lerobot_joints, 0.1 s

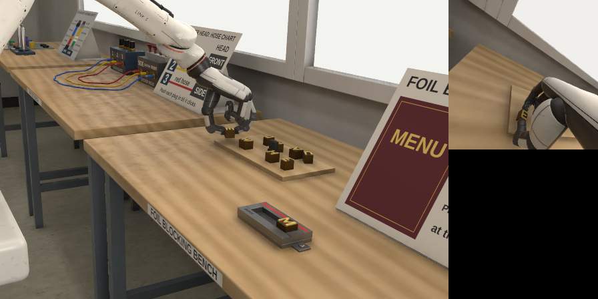R joints -22 34 85 -57 47 64, 765 191 29, 4 -2 -100, 91 -41 5, 10, tips 25 44 154, 26 85 156, 9 64 89, -14 60 80, -31 59 73. Torso joints 425. Camera 52 -937 393, 50 81 -29, 86 -52 3
{"j1.pos": -22.2, "j2.pos": 33.7, "j3.pos": 85.1, "j4.pos": -57.3, "j5.pos": 47.3, "j6.pos": 63.5, "grip.pos": 7, "thumb_x.pos": 24.6, "thumb_y.pos": 43.7, "thumb_z.pos": 154.0, "index_x.pos": 25.6, "index_y.pos": 85.4, "index_z.pos": 155.9, "middle_x.pos": 9.2, "middle_y.pos": 64.2, "middle_z.pos": 89.3, "ring_x.pos": -14.0, "ring_y.pos": 60.1, "ring_z.pos": 79.7, "little_x.pos": -30.8, "little_y.pos": 59.1, "little_z.pos": 72.5, "t1.pos": 425.2}

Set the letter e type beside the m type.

{"j1.pos": -22.1, "j2.pos": 31.9, "j3.pos": 83.8, "j4.pos": -56.6, "j5.pos": 51.4, "j6.pos": 60.9, "grip.pos": 0, "thumb_x.pos": 25.6, "thumb_y.pos": 49.0, "thumb_z.pos": 151.8, "index_x.pos": 26.4, "index_y.pos": 80.2, "index_z.pos": 153.4, "middle_x.pos": 9.3, "middle_y.pos": 64.3, "middle_z.pos": 89.3, "ring_x.pos": -14.2, "ring_y.pos": 60.5, "ring_z.pos": 79.1, "little_x.pos": -30.2, "little_y.pos": 59.1, "little_z.pos": 72.6, "t1.pos": 425.2}
